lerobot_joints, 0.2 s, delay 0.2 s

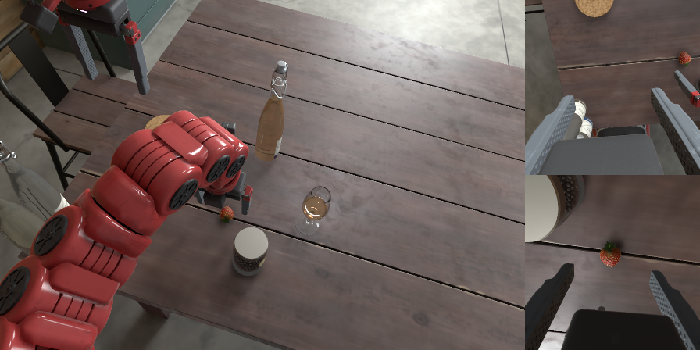R joints 36 9 -33 20 -57 -34 154, 616 -194 92, 16 1 -99, -5 100 0, 80. L joints 19 33 -23 5 6 -38 30, 667 2 309, 0 0 -100, 0 -100 0, 80. Torso joints 731. Camera 311 -307 713, 54 8 -84, 28 -96 9
{"right_j1.pos": 35.7, "right_j2.pos": 8.7, "right_j3.pos": -33.2, "right_j4.pos": 19.6, "right_j5.pos": -57.3, "right_j6.pos": -34.2, "right_j7.pos": 154.1, "right_grip.pos": 100, "left_j1.pos": 18.7, "left_j2.pos": 32.6, "left_j3.pos": -23.4, "left_j4.pos": 4.7, "left_j5.pos": 6.1, "left_j6.pos": -38.0, "left_j7.pos": 30.4, "left_grip.pos": 100, "t1.pos": 730.9}

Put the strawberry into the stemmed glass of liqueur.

{"right_j1.pos": 37.7, "right_j2.pos": 8.6, "right_j3.pos": -29.8, "right_j4.pos": 17.8, "right_j5.pos": -48.4, "right_j6.pos": -32.2, "right_j7.pos": 151.6, "right_grip.pos": 75, "left_j1.pos": 18.6, "left_j2.pos": 32.4, "left_j3.pos": -23.4, "left_j4.pos": 4.8, "left_j5.pos": 5.7, "left_j6.pos": -38.0, "left_j7.pos": 30.3, "left_grip.pos": 100, "t1.pos": 733.0}
